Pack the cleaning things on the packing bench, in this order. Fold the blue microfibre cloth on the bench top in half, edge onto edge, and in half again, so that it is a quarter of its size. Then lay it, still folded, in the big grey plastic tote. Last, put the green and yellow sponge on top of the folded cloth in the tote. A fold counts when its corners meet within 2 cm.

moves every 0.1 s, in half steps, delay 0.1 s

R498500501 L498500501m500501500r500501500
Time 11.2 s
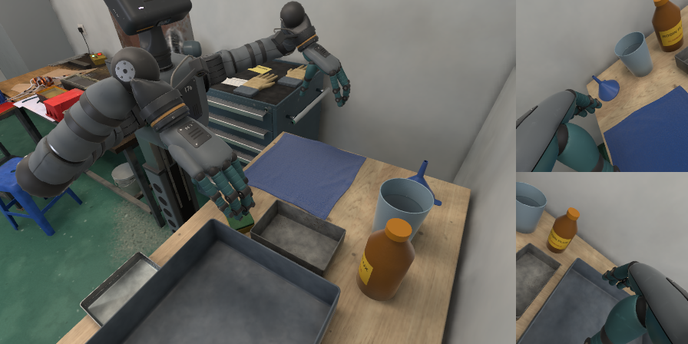C540 R478582338500600500582500442096t515488623i521606624m504606625r487607622l472604602e403572344 L539591435500600500418500558096t515512623i521394624m504394625r487393622l472396602e519575508

R510506513t500506501i500494501m500494500r500494500l500496502 L504506502t500494501i500506501m500506500r500506500l500504502
R529516531t500511501i500489501m500488500r500488500l500491504 L515514503t500489501i500511501m500512500r500512500l500509504
R547528547t500511501i500488501m500488500r500488500 L526524505t500489501i500512501m500512500r500512500
R561538559t500512500i500488500m500488500r500488500 L533532507t500488500i500512500m500512500r500512500
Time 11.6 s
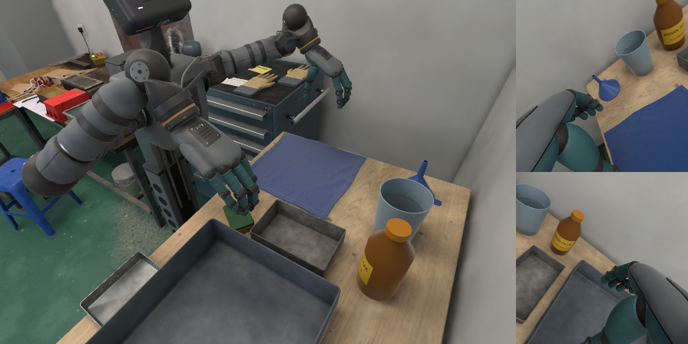C540 R484586343500600500582500442083t515498624i521595626m504596625r487596622l472597606e408572344 L543594435500600500418500558083t515502624i521405626m504404625r488404622l472403606e519577509

R567544567500502500500t500512500i500489500m500488500r500488500l501495503 L536536507499502498500t500488500i500511500m500512500r500512500l501505503
R567546567t500512500i500489500m500488500r500488500l501491503 L536538507t500488500i500511500m500512500r500512500l501509503
R566548565t500513500i500489500m500488500r500488500l501486503 L535540506t500487500i500511500m500512500r500512500l501514503
R565550564t500506500i500494500m500493500r500493500l500488501 L535542506500500500500t500494500i500506500m500507500r500507500l500512501
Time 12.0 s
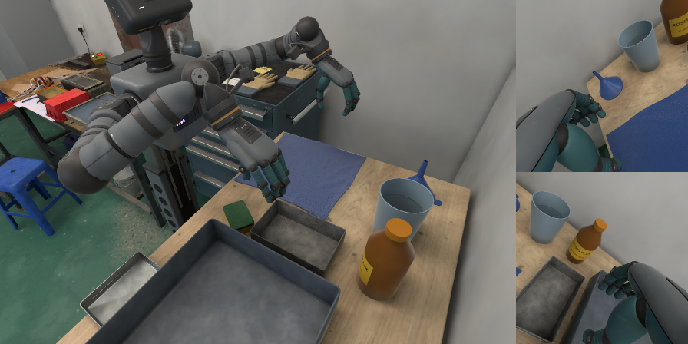C540 R500596358499600500581501442055t515512624i521581626m504582625r488582622l473587609e423573347 L551602436500600500419500558054t515488624i521419626m504419625r488419622l473413609e518581512

R562552561t500509499i500496499m500498499r500495500l500492500 L534542504t500491499i500504499m500502499r500505500l500508500
R562554561t500499500i500498500m500498500l499500500 L534544504t500501500i500502500m500502500l499500500
R562556561t500503500i500496500m500496500r500497500l500497500 L534546504t500497500i500504500m500504500r500503500l500503500
R561558559t500507499i500496500m500497500 L532548505t500493499i500504500m500502500
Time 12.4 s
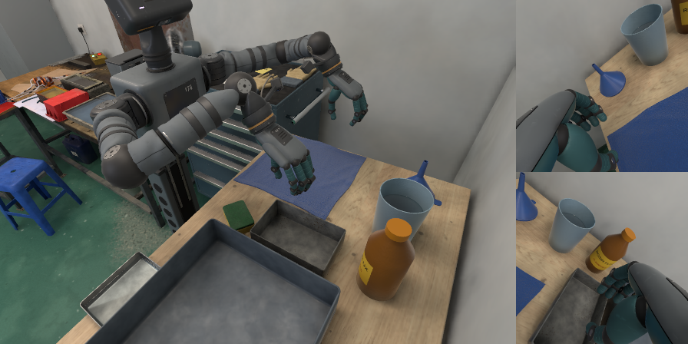C540 R517610373499600500581501442044t515517624i521576625m504576625r488576622l472579609e438577353 L561614437500600500419500559044t515483624i521424625m504424625r488424622l472421609e518585512

R560560557t502522496i500489498m500494499 L531548504t501478496i500511498m500506499
R559562556t500501500i500499500m500499500 L531550504t500499500i500501500m500501500
R555562554500502497500 L530552502
R553564552t499489502i500505501 L527552502i500495501
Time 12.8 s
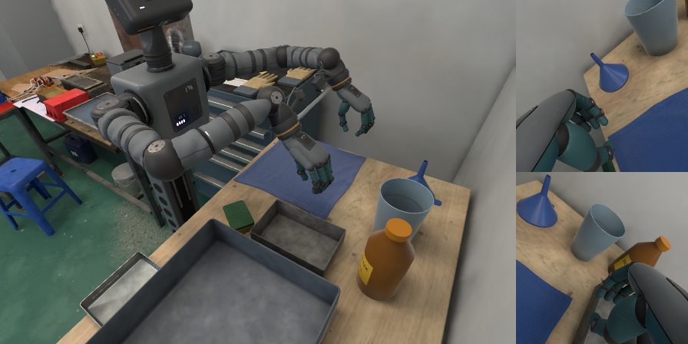C540 R529622385499600500581501441034t515524624i521572625m504574625r488575622l473577609e451582363 L567624438500600500419500559034t515476624i521428625m504426625r488425622l473423609e518589512

R544558544 L522546503
R533542533 L517534502e502504493
R516522518 L507520499e502502493
R502508506
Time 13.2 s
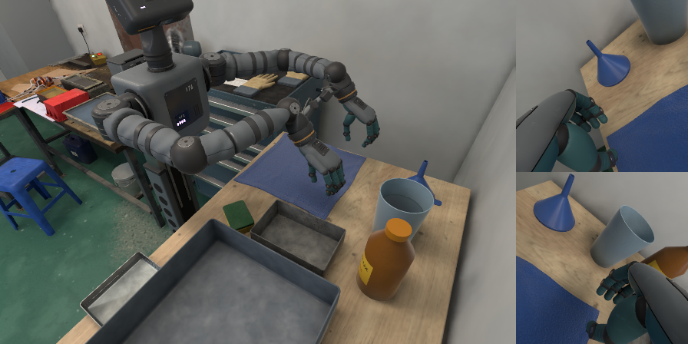C540 R537633392500600500581500441040t515520624i521574625m504574625r488575622l473577609e458587371 L572633439500600500419500559039t515480624i521426625m504426625r488425622l473423609e518590511

hold
hold
hold
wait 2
R494498499 L494496499
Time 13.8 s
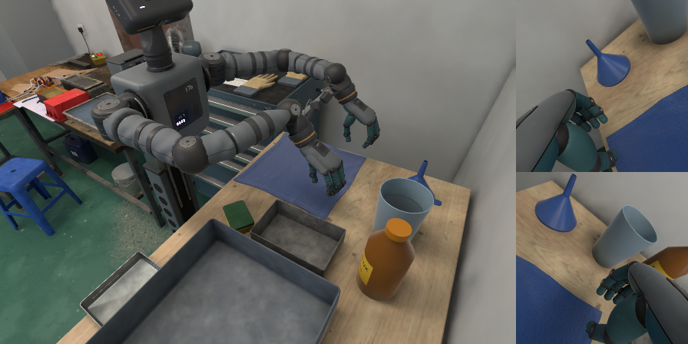C540 R537633392500600500581500441040t515520624i521574625m504574625r488575622l473577609e458587371 L572633439500600500419500559039t515480624i521426625m504426625r488425622l473423609e518591511

hold
hold
hold
R496524501 L497524502
R497548502 L498550504
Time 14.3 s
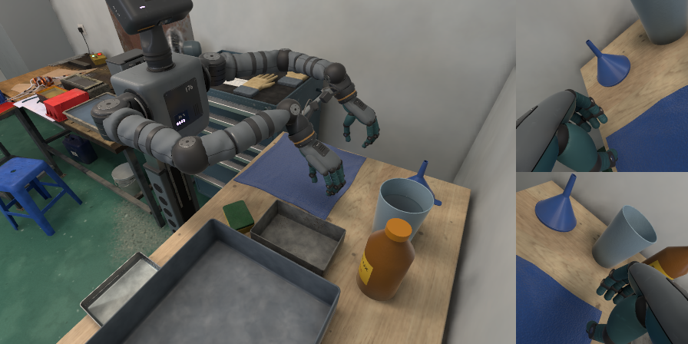C540 R537633392500600500581500441040t515520624i521574625m504574625r488575622l473577609e458588371 L572633438500600500419500559039t515480624i521426625m504426625r488425622l473423609e518591512

R497560502500498500500 L498560504
R497560500 L497558502
R496546498 L497544500
R496528501 L497530500
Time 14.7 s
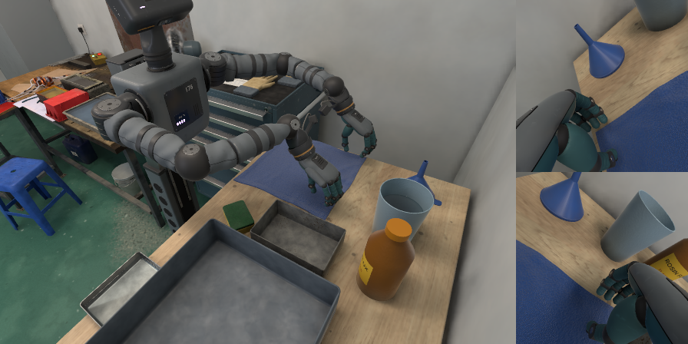C540 R537646392500600500581500442040t515520624i521574625m504574625r488575622l473577609e458594372 L572646439500600500419500559039t515480624i521426625m504426625r488425622l473423609e518595512

R496520501 L497522500
R497518500 L496518501
R497512500
L496502501
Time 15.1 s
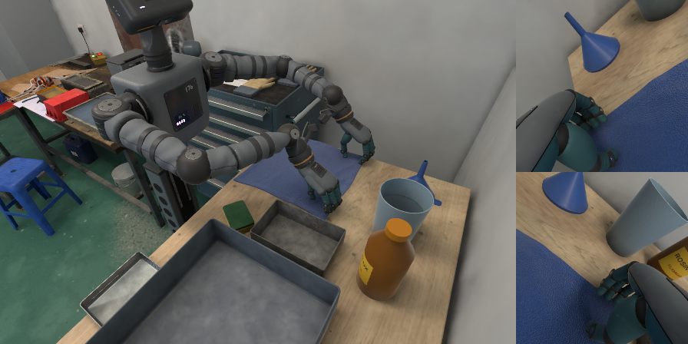C540 R537651393500600500581500442040t515520624i521574625m504574625r488575622l473577609e458596372 L572650439500600500419500559039t515480624i521426625m504426625r488425622l473423609e517597512

hold
hold
Rt500503500i500498500m500498500r500497500l500497500 Lt500498500i500502500m500502500r500503500l500503500
Rt500505500i500495500m500496500r500495500l500495500 Lt500495500i500505500m500504500r500505500l500505500
Rm500496500r500495500l500495500 Lr500505500l500505500
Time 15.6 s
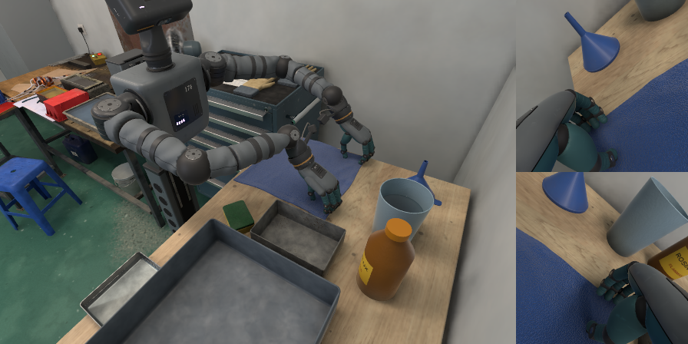C540 R537651393500600500581500442037t515521624i521572625m504573625r488573622l473575609e458596372 L572650439500600500419501559037t515479624i521427625m504427625r488427622l473425609e517597512

Rt500505500i500495500m500496500r500495500l500495500 Li500505500m500504500r500505500l500505500
Rt500504500i500495500m500496500r500495500l500495500 Lt500496500i500505500m500504500r500505500l500505500
Rt500504500i500495500m500496500r500495500l500495500 Li500505500m500504500r500505500l500505500
Rt500504500i500495500m500496500r500495500l500495500 Lt500496500i500505500m500504500r500505500l500505500
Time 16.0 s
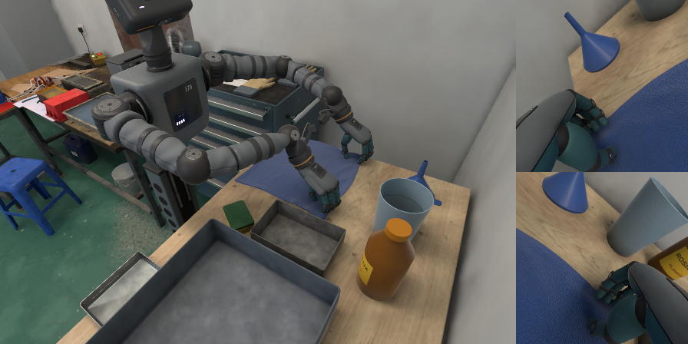C540 R537651393500600500581500442027t515525624i521567625m504568625r488566622l472568609e458596372 L572650439500600500419500559027t515475624i521433625m504432625r488434622l472432609e517597512

Rt500505500i500495500m500496501r500495500l500495500 Lt500496500i500505500m500504500r500505500l500505500
Rt500505500i500495500m500496501r500495500l500495500 Lt500496500i500505500m500504500r500505500l500505500
Rt500505500i500495500m500496500r500495500l500495500 Lt500495500i500505500m500504501r500505500l500505500
Rt500505500i500494500m500495500r500495500l500495500 Lt500495500i500506500m500504501r500505500l500505500
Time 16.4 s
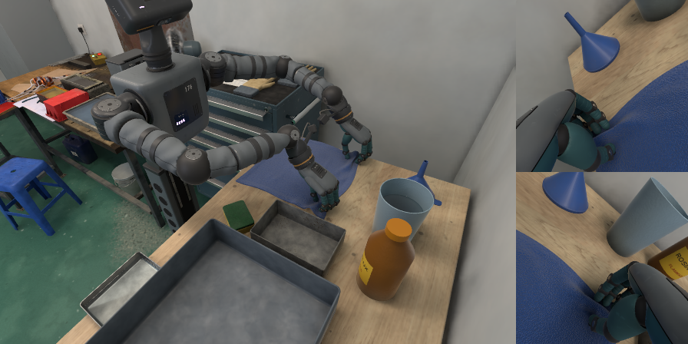C540 R537651393500600500581500442017t515530625i521561626m504563625r488560622l472562609e458596372 L572650439500600500419500559019t515471624i521438626m504437625r488440622l472438609e517597512

Rt500506500i500494500m500495500r500494500l500495500 Lt500495500i500506500m500504500r500505500l500505500
Rt500506500i500494500m500495500r500494500l500495500 Lt500495500i500506500m500505500r500505500l500505500
Rt500506500i500494500m500495500r500494500l500495500 Lt500495500i500507500m500505500r500505500l500505500
Rt500507499i500493499m500495500r500494500l500495500 Lt500494500i500507499m500505500r500506500l500505500
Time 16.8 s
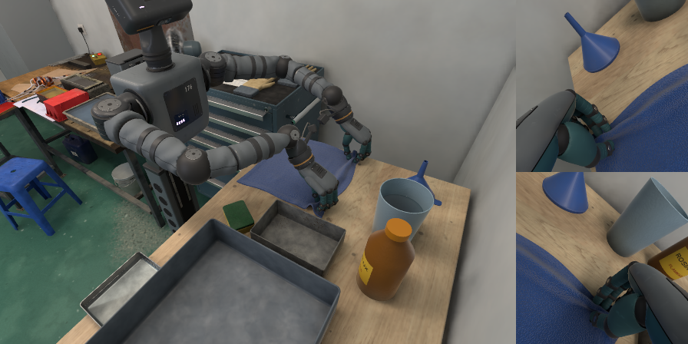C540 R537650393500600500581500442007t515534625i521556627m504556625r488552622l472555609e458596372 L572650439500600499419501559008t515467625i521444627m504443625r488446622l472445609e517597512

Rt500508499i500492498m500495500r500494500l500495500 Lt500493500i500508499m500505500r500506500l500505500
Rt500504499i500494499m500494500l501495500 Lt500496499i500504499m500505500r500506500l501506500
Ri500496499m500494500 Lt500497499m500505500
Rm500494499 Lm500506499
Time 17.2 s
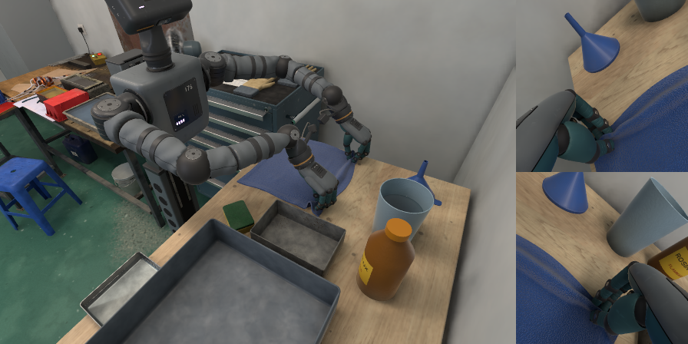C540 R537650393500600500581500442003t515534626i522553626m504552626r488548622l472550609e458596372 L572650439500600499419501559004t515467626i521447626m504447626r487452622l472451609e517597512

Rt500509497i499495498m500498498l500499500 L496504501m500506499
Rt501516496i499492497m500497498 Lt501490498i500505499m500502499
Rt501522493i499488496m500496497 Lt501483495i499508497m500503498
Rt501522492 Lt502477492i499511496m500504497
Ri499487495 Lt502477492i499511496m500506497
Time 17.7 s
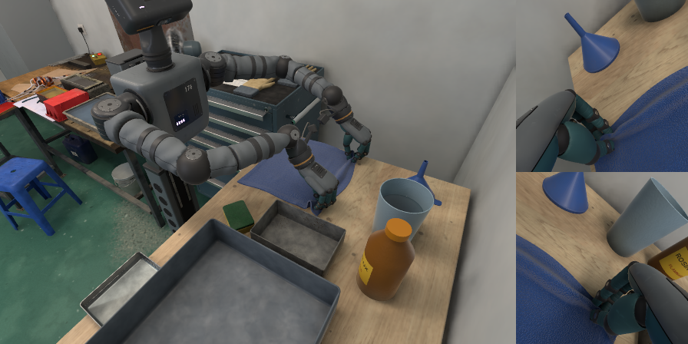C540 R537650393500600500581500442001t516537625i522553626m504552626r488547622l472549609e458596373 L572650439500600500419501559003t515466625i521449626m504448626r488453622l473452609e518597512

R496500498t501521492m501494497 L498500501
R494482499 L498484501
R496462501 L496464501t502477492i498511496
R496446501 L496444501
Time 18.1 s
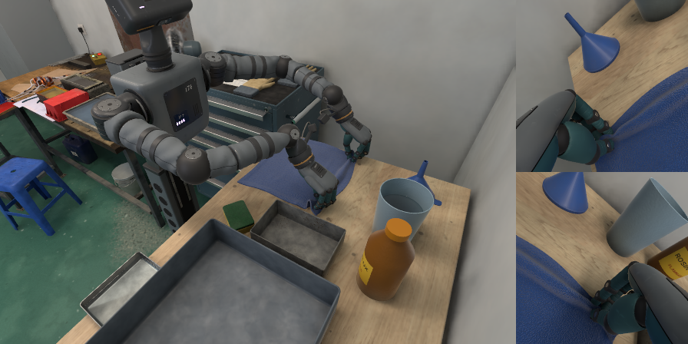C540 R537648393500600500581500442000t516538625i523553626m504552626r488547622l472549609e458594372 L572648439500600500419500559001t515466625i522450626m503449625r488453622l473452609e518596512

R493434501e500476497 L494432502
R490422503 L490422503
R486416505 L486414505e504466499
R483412508 L483410511
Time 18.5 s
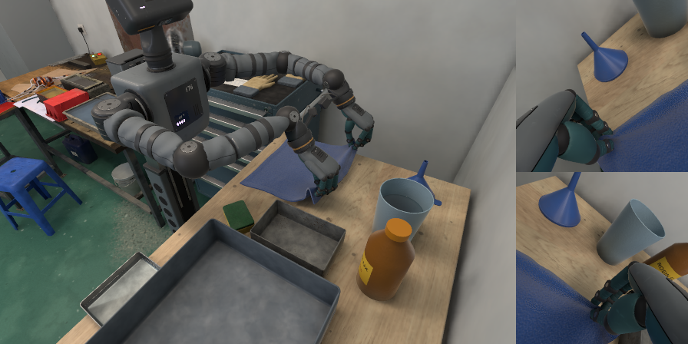C540 R536633393500600500581500442000t516538625i523553626m504552626r488547622l472549609e458586371 L571633440500600500419500559001t514466625i521450625m503449625r488453622l473452609e518590513

R480414513 L480414513
R481430512 L481430512
R485450509 L485450509
R488474504 L491474505
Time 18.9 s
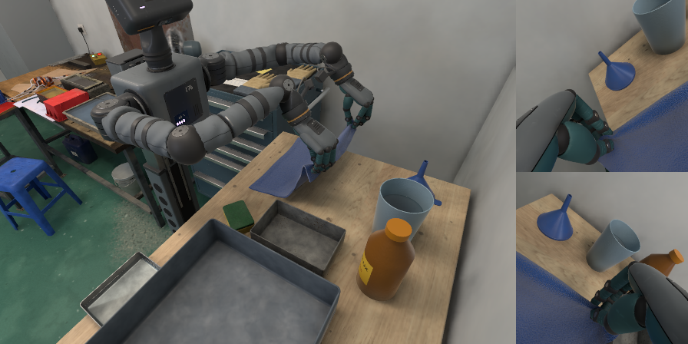C540 R532615396500600500581500442000t516538625i523553626m504552626r488547622l472549609e457578371 L567615443500600500419500558001t514466625i521450625m503449625r488453622l473452609e517585515

hold
L496498498
hold
hold
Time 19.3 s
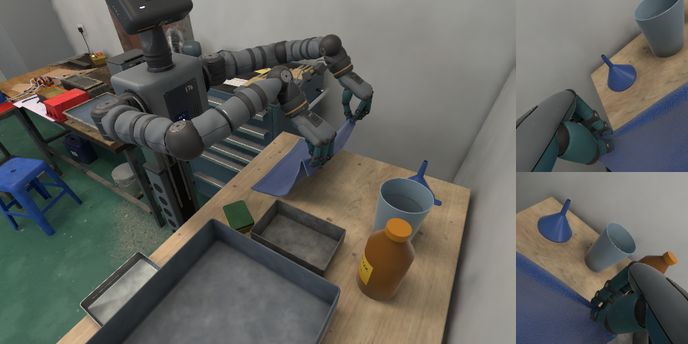C540 R532614396500600500581500442000t516538625i523553626m504552626r488547622l472549609e457577371 L567614443500600500419500559001t514466625i521450625m503449625r488453622l473452609e517585515

hold
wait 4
R494504499 L496504501
R490524500 L490522500
R484544502 L482544504
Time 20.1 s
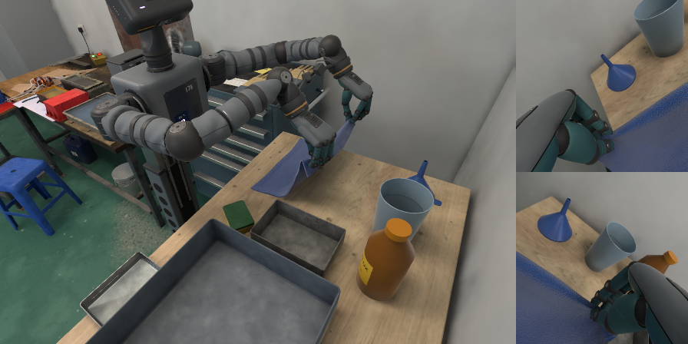C540 R531618396500600500581500442000t516538625i523553626m504552626r488547622l472549609e457579370 L566618443500600500419500559001t514466625i521450625m503449625r488453622l473452609e517585515

R476556506 L473556508
R467558510 L465558514
R459552519500502500500 L459552522
R454542528 L454542528
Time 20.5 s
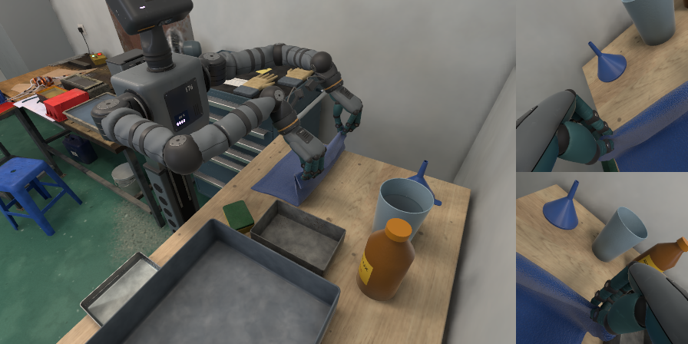C540 R525629399500600500581500441000t516538625i523553626m504552626r488547622l472549609e455585367 L560629446500600500419500558001t514466625i521450625m503449625r488453622l473452609e513589522

R450536534e496530498 L450536534
R450532534e497528500 L450532534e472496539
R453534531 L453532531
R458534528 L458534528
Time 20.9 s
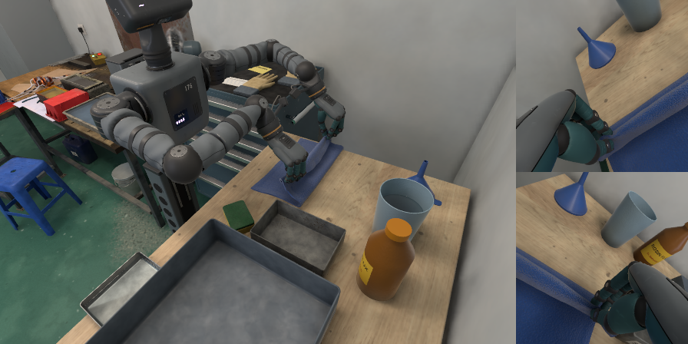C540 R515637406500600500581500441000t516538625i523553626m504552626r488547622l472549609e454590366 L550637453500600500419500558001t514466625i521450625m503449625r488453622l473452609e506588531

R466528521 L464530523
R471528518 L472526519
R474524515 L477522516
R478522514 L477520513
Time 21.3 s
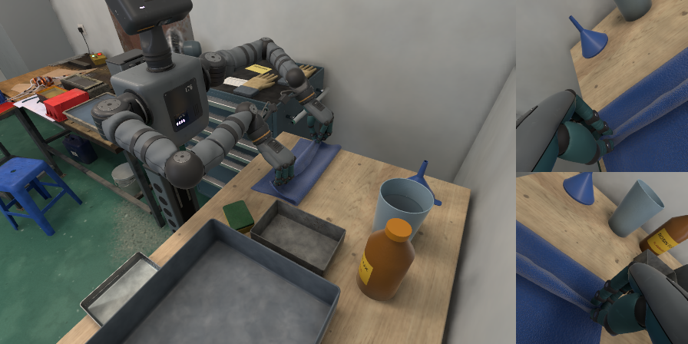C540 R509643411500600500581500441000t516538625i523553626m504552626r488547622l472549609e454594367 L544643458500600500419500559001t514466625i521450625m503449625r488453622l473452609e501587536

R486512508 L486512508
L494504502
L497500500
hold
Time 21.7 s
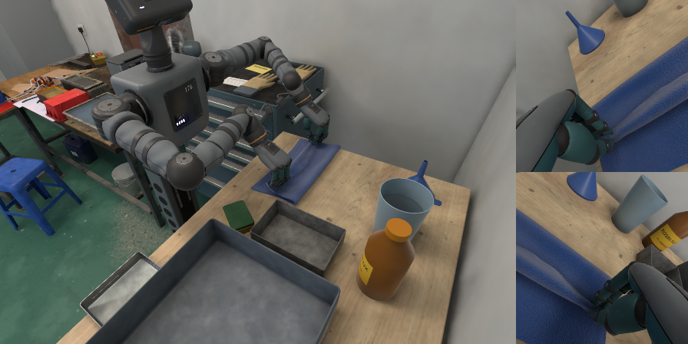C540 R507644412500600500581500441000t516538625i523553626m504552626r488547622l472549609e454595367 L542645459500600500419500559001t514466625i521450625m503449625r488453622l473452609e500587537

hold
hold
R494502502 L492500503
R491504505 L489502506r500499500l500499500
R491504505t500512496i498495498m500501499r499506501l498506501 L489504506t502485495i500501499m501499499r499493501l499494501
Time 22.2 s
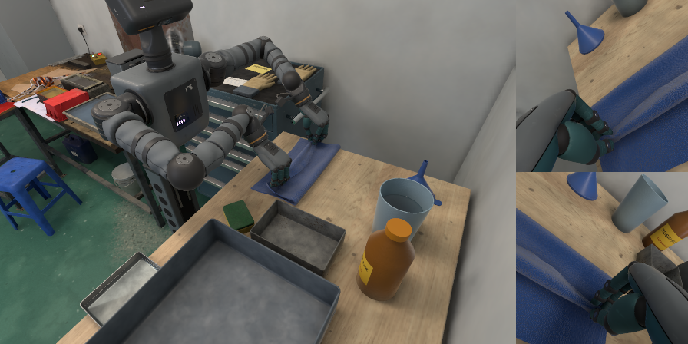C540 R507645412500600500581500441000t516537625i523553626m504552626r488547622l472549609e454595367 L541645460500600500419500559002t514466625i521450625m503449625r488453622l473451609e500586538

R492502503t499495499i499510500m500511500r499515501l498515501 L492502503t501501498i501488501m501489500r499479502l498486501
R493502501t499484499i498519499m500515499r499523500l499522501 L494502502t501512499i500480501m501483500r499478501l499474500
R493504501t499481500i499518500m500519500r500517499l501521499 L494502502t501515499i500480499m500480500r500482499l500479499
R492504503i499514499r501508499l502513499 L491502502t500514500i500484499r501490498l501488499
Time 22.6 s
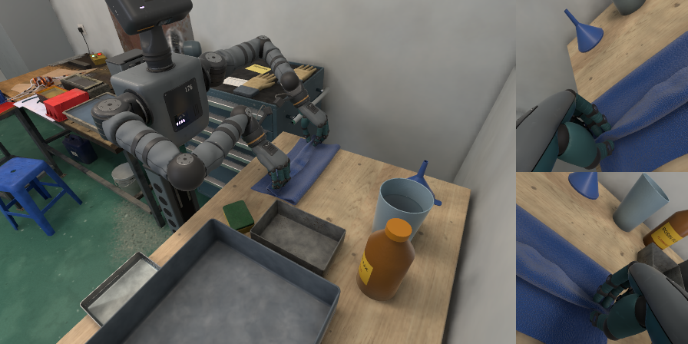C540 R506646413500600500581500441027t515526624i521569626m504567625r486568622l471570611e454596367 L540646460500600500419500559026t515474624i521433626m504433625r486431623l471429610e499586538

R491504505t500494500i500505499m500507500r501506499 L490504503t500506500i500493499m500493500l501496499
R489504506t500499500i500501499 L489506506t500501500l501498500
R488504507 L488506507t500500501r500498500
R478504514t500499500i500501500m500501500r500503500l500502499e505498506 L477502516501502502500m500499500l500498500
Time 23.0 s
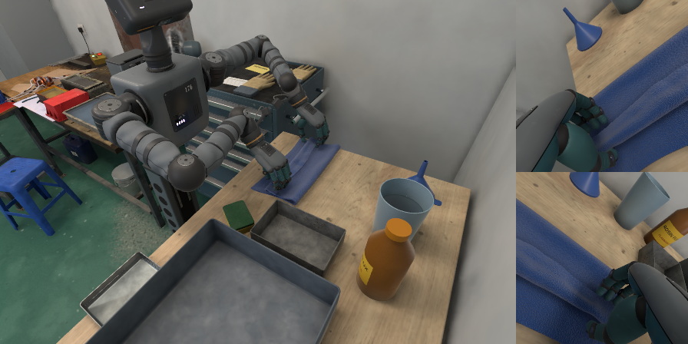C540 R504647415500600500581500441039t515520624i521573625m504574625r487573621l472575610e454596368 L538647462500600500419500559039t515480625i521426625m504426625r487426622l473424609e498586539

R464502523501500502500e509486508 L464500523502500503500t500501500
R458500528504500505500l500501500e510486510 L458500528504500505500
R458498528506500508500e509486508 L458498528505500506500
R461490525509500511500e509474508 L461486525507502509500
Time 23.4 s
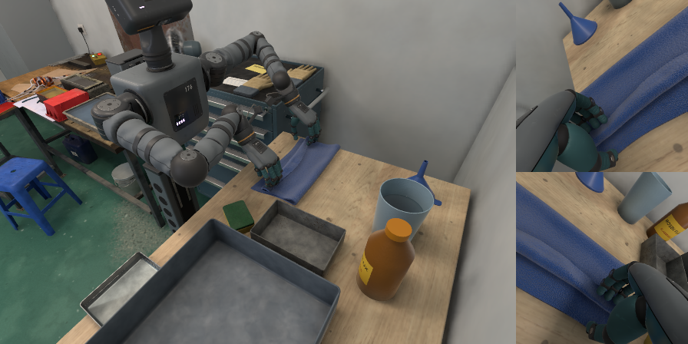C540 R496647420497600503581504441040t515519624i521574625m504574625r487575621l472577609e456594370 L530647468497600502419496559040t515481624i521426625m504426625r487425622l472423609e492582543

R464478523511500514500e508464507 L467472523511508514500
R474458518511500514500e503456498 L477456516512514516500
R482442509509498515500e496442495 L483450508511520514500e503500500
R483428491506496511500e485432484 L491464502506528508500e503502500
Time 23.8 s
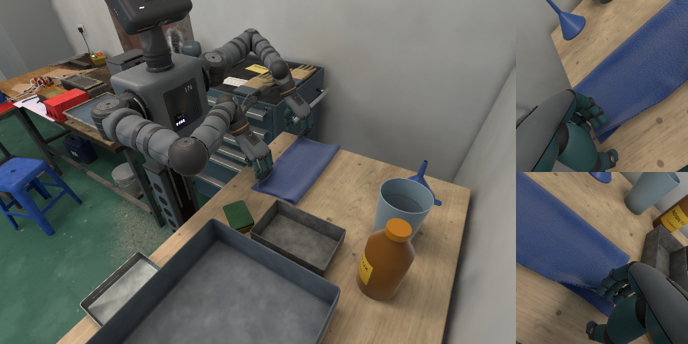C540 R490639424486598510580517442040t515519624i521574625m504574625r487575621l472577609e456583369 L525638472487598511426483566040t515481624i521426625m504426625r487425622l472423609e489581545

R482424471501494502500e468426472 L496484498501534502500
R477430447499490498500e445436452 L500494497500534500500
R471442427498488497500e426458441 L502496496500534500500
R471456414498486494500 L505498494499536498500
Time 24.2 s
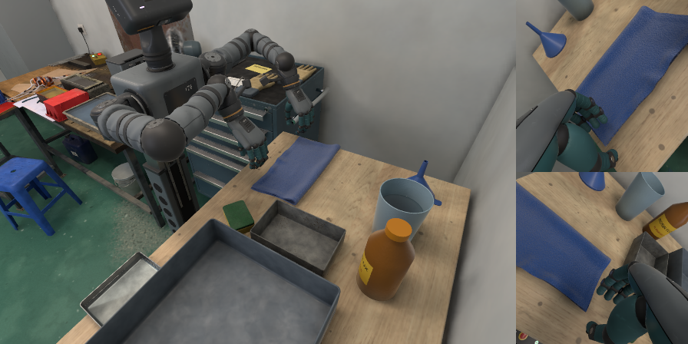C540 R486624413486599509584517448040t515519624i521574625m504574625r487575621l472577609e445570359 L525636471489598515446481582040t515481624i521426625m504426625r487425622l472423609e490581544

R473466407497484492500 L508498494499536498500
R478474403494484489500 L508498494499534498500
R481482404494486489500 L508498494498534497500
R483488404494486489500 L509500495496534498500
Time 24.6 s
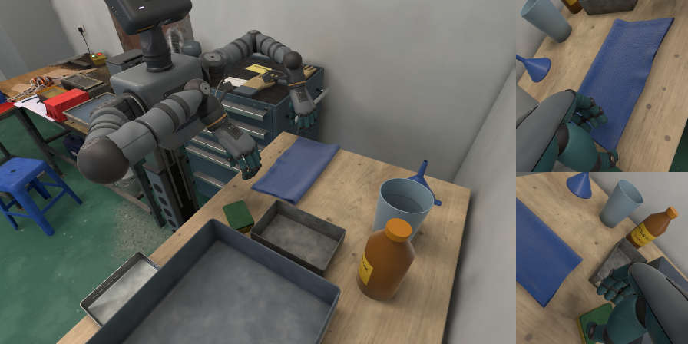C540 R481618392492600505590509457040t515519624i521574625m504574625r487575621l472577609e421572346 L528636470495599516470483594040t515481624i521426625m504426625r487425622l472423609e492582543

R488492406493486488500 L511500494496534498500
R491496426494490489500 L512498493496534498500
R493498449497494492500 L512498493496536498500
R496500475498496497500 L514498492494536499500
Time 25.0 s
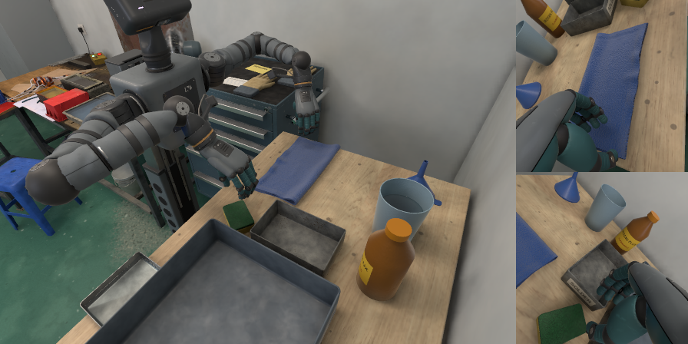C540 R480616375500600501594501465040t515519624i521574625m504574625r487575621l472577609e403577343 L531636468500599513496487599040t515481624i521426625m504426625r487425622l472423609e496584540

R497500492 L514500492496534501500
L515500491496534501500
L515498491493534501500
L517498489493534501500
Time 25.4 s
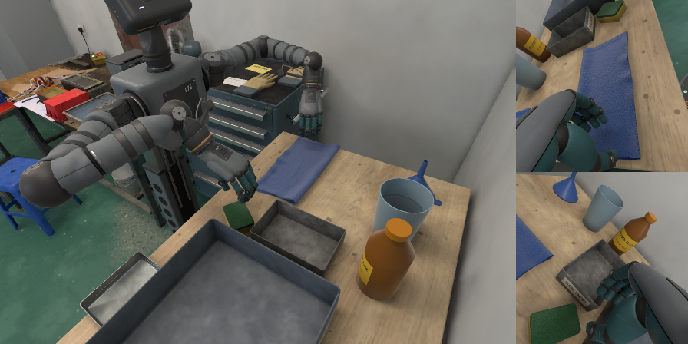C540 R480616374500600500594500465040t515519624i521574625m504574625r487575621l472577609e402578343 L536636466502600508526492596040t515481624i521426625m504426625r487425622l472423609e502586536

L517498489493534501500
L517498489494534502500
L517500489494534502500
L519500488494532502500
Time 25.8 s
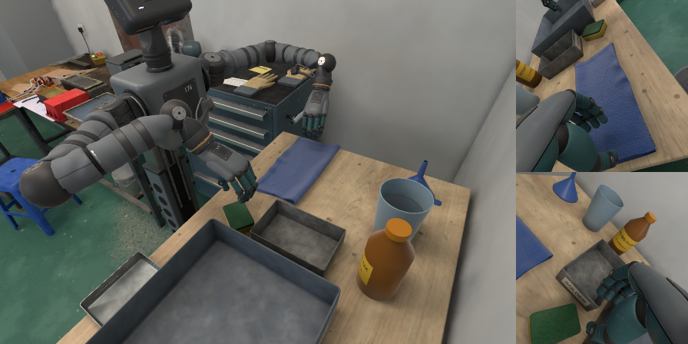C540 R480616374500600500594500465040t515519624i521574625m504574625r487575621l472577609e402577343 L539636463502600503548497588040t515481624i521426625m504426625r487425622l472423609e508589529

L517498489494528502500
L508498494497516502500
hold
L497500500500500500500
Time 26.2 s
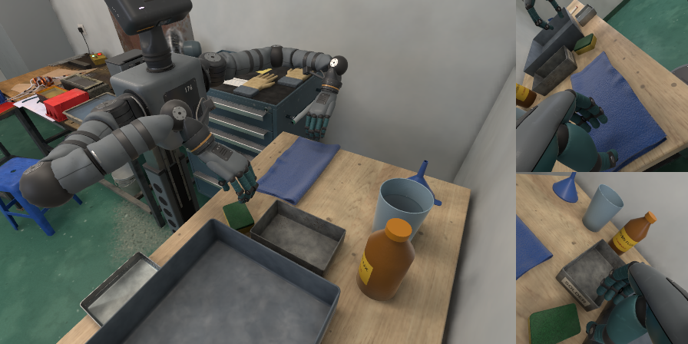C540 R480616374500600500594500465040t515519624i521574625m504574625r487575621l472577609e402577343 L542636462500600500559500581040t515481624i521426625m504426625r487425622l472423609e512591524

hold
hold
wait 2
R498500501 L498498501
L498500501
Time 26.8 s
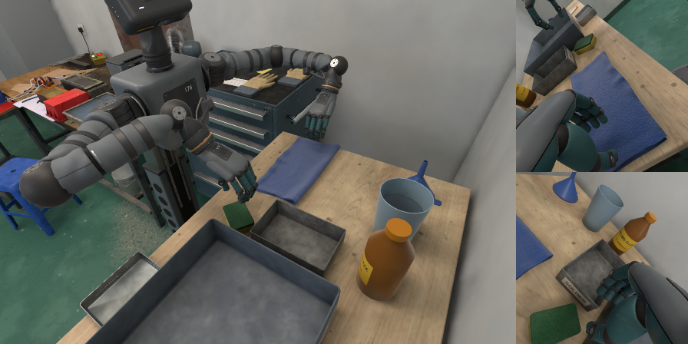C540 R480616374500600500594500465040t515519624i521574625m504574625r487575621l472577609e402577343 L542636462500600500559500581040t515481624i521426625m504426625r487425622l472423609e512591523

R498500501
hold
hold
L498518501
L500538503
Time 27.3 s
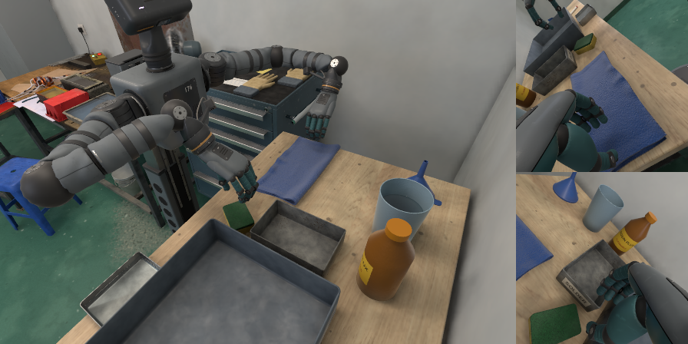C540 R480617374500600500594500465040t515519624i521574625m504574625r487575621l472577609e402577343 L542638462500600500559500581040t515481624i521426625m504426625r487425622l472423609e512591523

L500544503
L498540501500502500500e502502496
L497530500e502500496
L497518500e500504497
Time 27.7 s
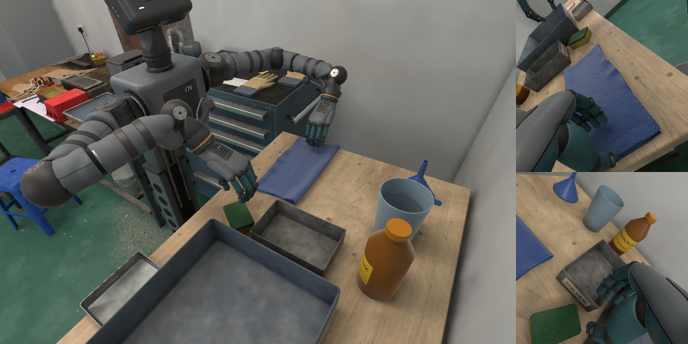C540 R480617374500600500594500465040t515519624i521574625m504574625r487575621l472577609e402578343 L543646462499600500559501580040t515481624i521426625m504426625r487425622l472423609e512593523

L497518500e501510494
L497518500e502510493
Le502504496
Li500499500
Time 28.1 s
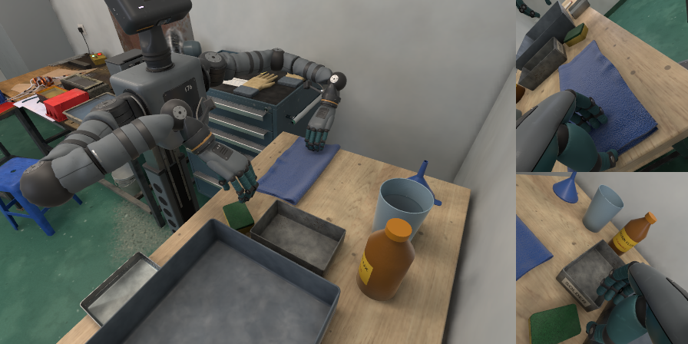C540 R480617374500600500594500465040t515519624i521574625m504574625r487575621l472577609e402577343 L543650462499600500559501580040t515481624i521426625m504426625r487425622l472423609e512594523

hold
L498502501
hold
Lt500497500i500502500m500502500r500503500l500503500
Lt500495500i500504500m500505500r500505500l500505500
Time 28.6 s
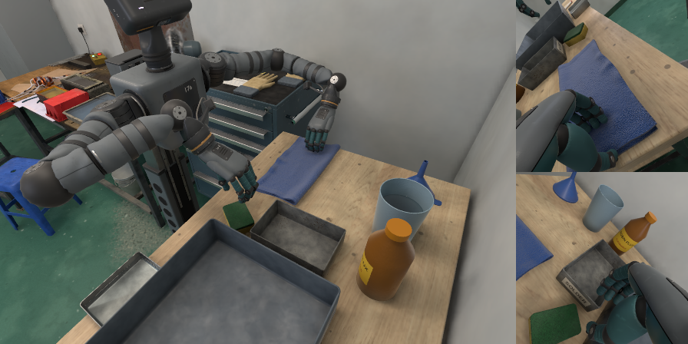C540 R480617374500600500594500465040t515519624i521574625m504574625r487575621l472577609e402577343 L543650462499600499559501580038t515480624i521427625m504426625r487427622l472424609e512594522

Li500504500r500505500l500505500
Lt500496500i500505500m500505500r500505500l500505500
Lt500496500i500505500m500505500r500505500l500505500
L497500502502500499500t500496500i500505500m500505500r500505500l500505500
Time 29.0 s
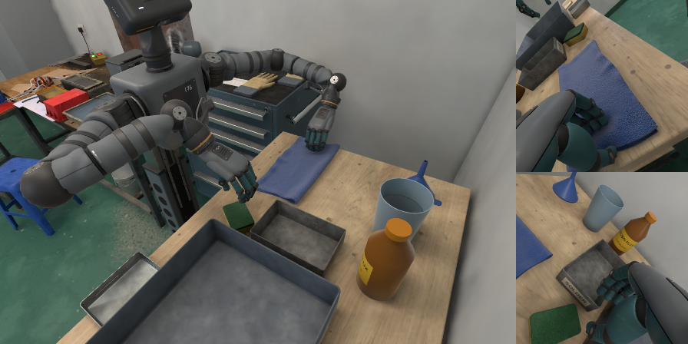C540 R480617374500600500594500465040t515519624i521574625m504574625r487575621l472577609e402577343 L543650462499600499559501580029t515476624i521431625m504431625r487432622l472430609e512594522

Lt500496500i500505500m500505500r500505500l500505500
Lt500496500i500505500m500505500r500505500l501505500
Lt500496500i500505500m500505500r500505500l501506500
Lt500495500i500505500m500505500r500506500l500505500
